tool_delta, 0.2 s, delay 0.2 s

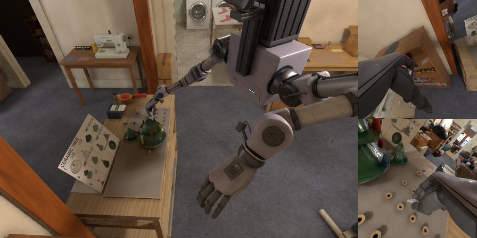R -254 1076 1218, 4 99 -10, -98 2 -17, 0, tips 14 35 125, 21 57 126, 5 43 69, -11 41 62, -27 38 56. L 93 530 276, 0 100 0, 89 0 45, 96, tips 15 12 123, 26 -105 124, 5 -106 125, -16 -106 122, -40 -102 103. Base. Camera 1996, -2 68 73, 100 4 0

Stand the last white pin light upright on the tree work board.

R509485485489475497499t501506498i500494498m500500501r500500501l500500500 L500500500 B500500500
